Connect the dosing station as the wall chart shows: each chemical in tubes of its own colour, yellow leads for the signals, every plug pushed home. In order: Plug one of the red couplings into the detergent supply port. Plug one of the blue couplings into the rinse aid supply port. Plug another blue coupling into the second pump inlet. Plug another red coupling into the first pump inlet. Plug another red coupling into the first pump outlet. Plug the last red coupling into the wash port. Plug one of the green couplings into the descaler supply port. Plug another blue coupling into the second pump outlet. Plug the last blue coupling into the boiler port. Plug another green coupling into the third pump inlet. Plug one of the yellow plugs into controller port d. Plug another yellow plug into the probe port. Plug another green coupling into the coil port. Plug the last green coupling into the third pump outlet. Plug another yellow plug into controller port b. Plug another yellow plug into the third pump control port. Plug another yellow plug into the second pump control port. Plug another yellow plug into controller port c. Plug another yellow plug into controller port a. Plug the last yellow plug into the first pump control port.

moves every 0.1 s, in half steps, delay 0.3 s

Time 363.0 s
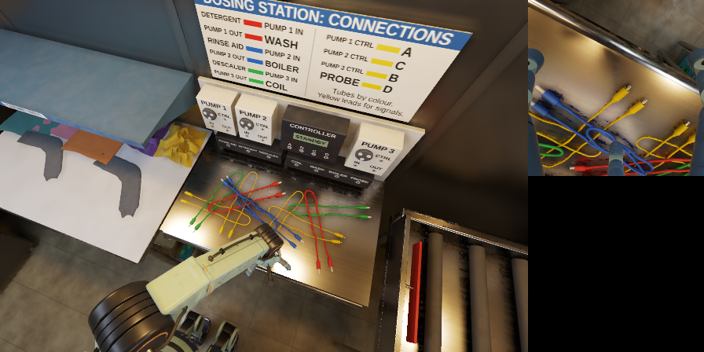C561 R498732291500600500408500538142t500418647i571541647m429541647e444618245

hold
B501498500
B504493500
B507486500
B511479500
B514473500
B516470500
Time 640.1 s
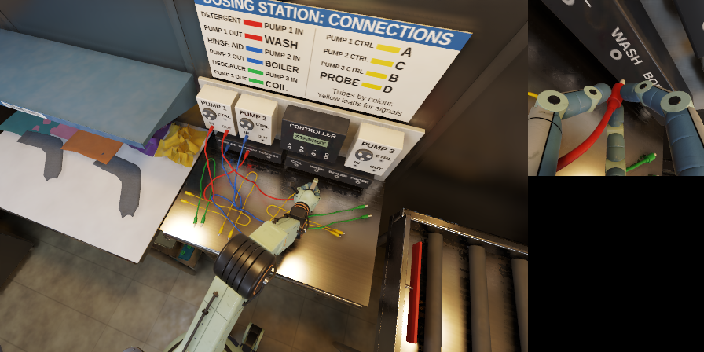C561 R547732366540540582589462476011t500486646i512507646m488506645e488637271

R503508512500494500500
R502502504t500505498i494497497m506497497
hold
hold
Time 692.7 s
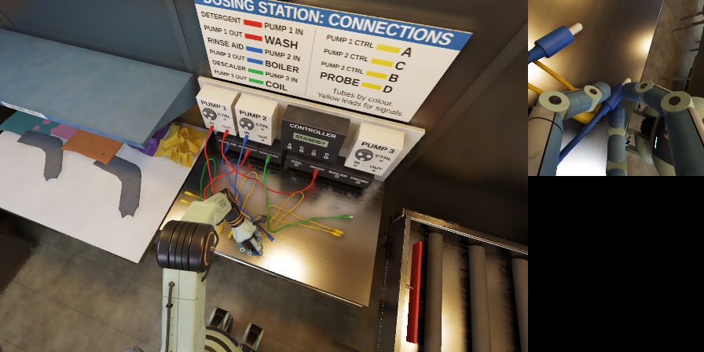C561 R490747302547571448459465416015t500485647i513507646m486509647e457635280

Ri498499499
hold
hold
R504488502500500498500
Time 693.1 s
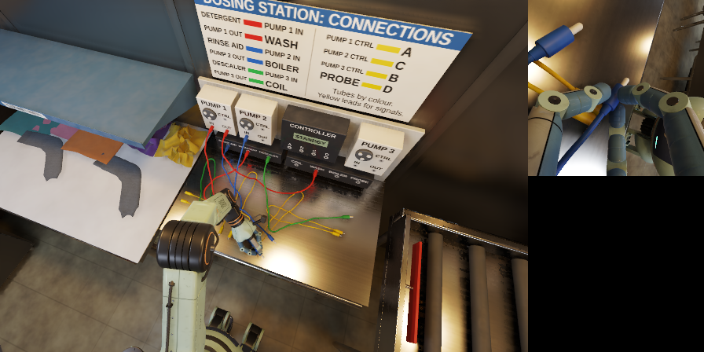C561 R490747302547571448459465416011t500486646i509505644m487509646e457635281

R509478509500500496500m505493497
R516476519497500494500
R526480530493498491500
R537488539491500491500
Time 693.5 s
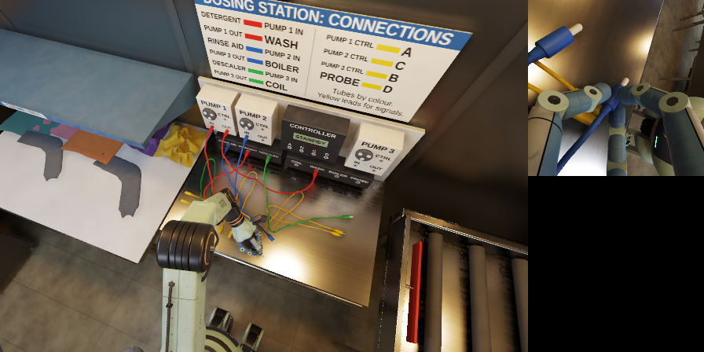C561 R490746302547571448459465416011t500486646i509505644m487509646e457634280

R540498544489502491500
R537508537489502491500i499500500m505492496
R530514529489500491500
R518512520491500493500
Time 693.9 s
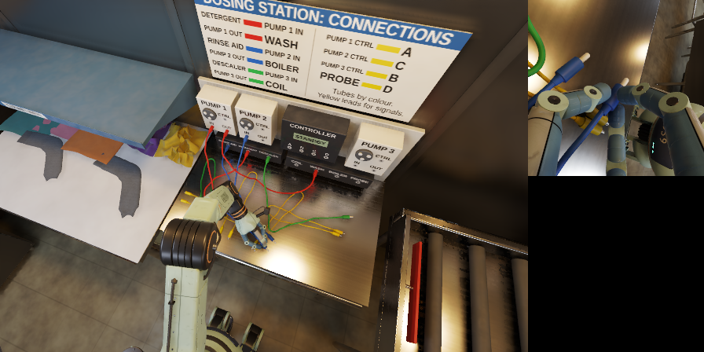C561 R496742308551566445457464417011t500486646i509505644m487508646e458638283

R509510511494500496500
R504506504
hold
hold
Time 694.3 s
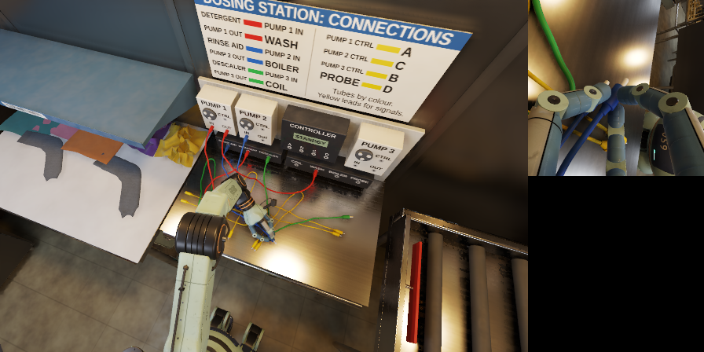C561 R502744315554558439454460421011t500485646i508505644m486508646e461648290

R498504500496500496500t500505498i500500501m504494497
R498506500493500493500t500502499i500500501m501498499
R498508500491500493500t500501500i499500500m501500500
R498508500491500493500t500501500i500500499
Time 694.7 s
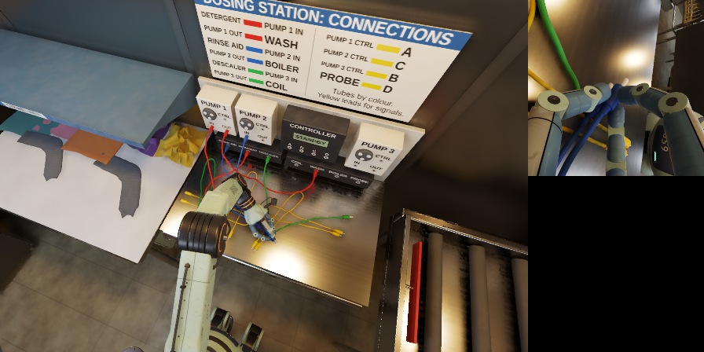C561 R503745315554557438453459421011t500485646i508505644m486508646e461650291

R498508500491500491500t500501500m501499500
R498508500491500491500
R500508502493500493500
R500506500494500496500t500501499i499499500m501498499
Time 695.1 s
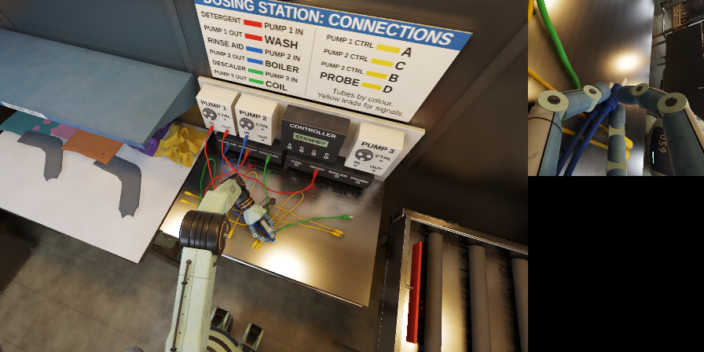C561 R502746315557550435451457424012t500485646i508505644m486510646e460654293

R500504500m501497499
hold
Ri497498499m501497499
hold
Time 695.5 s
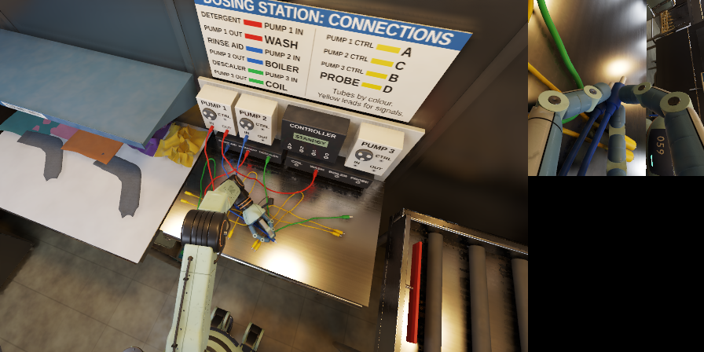C561 R502747315560543432449455427013t500485646i510506644m486509646e459659296

Rt500499500i501500501m500498499
Rt500502499i499499500m504497498
Rt500506498i495497498m508495497
Rm508496496
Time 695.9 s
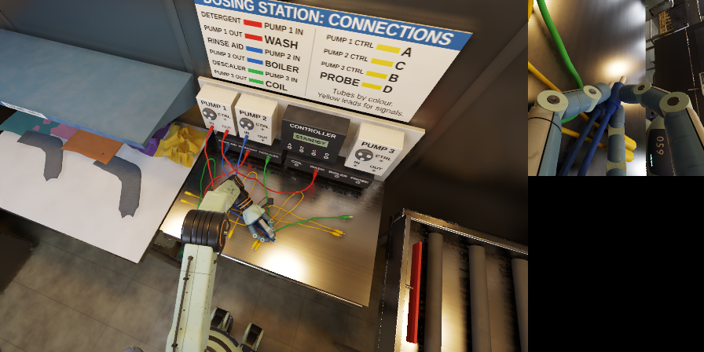C561 R502747315560543432449455427013t500485646i510506645m486508646e459659296

R502504498
hold
Ri494497497
hold
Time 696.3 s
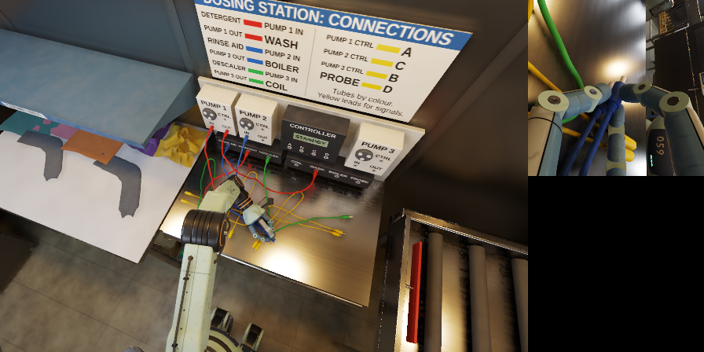C561 R502747315560543432449455427011t500486646i511506645m488508646e459659296

hold
R500492500498498500500
R500480498496498496500
R498466498495496494500
R494454497493492491500
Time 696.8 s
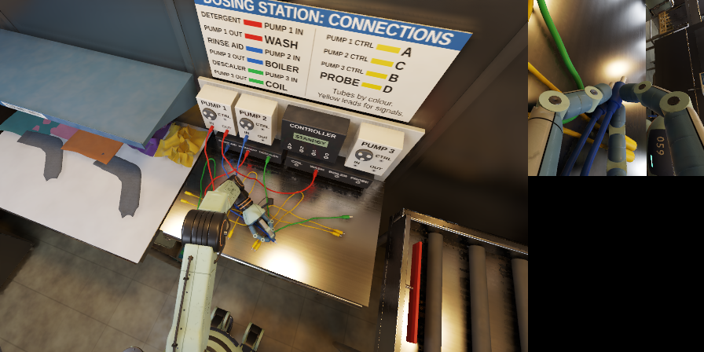C561 R502747315560543432449455427011t500486646i511506645m488508645e459659296

R490432499491486485500
R484414503488480479500
R479410510488476477500
R476416518490472477500
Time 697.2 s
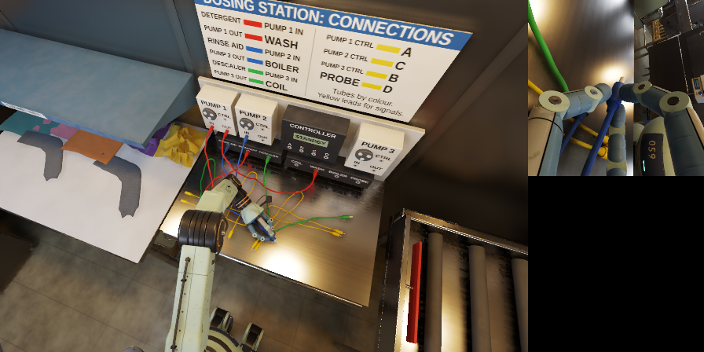C561 R502740315564537433450455427011t500486646i511506645m488508645e457656295

R474422522492470477500
R472428522494468477500
R470436524496468480500
R468438525498468480500
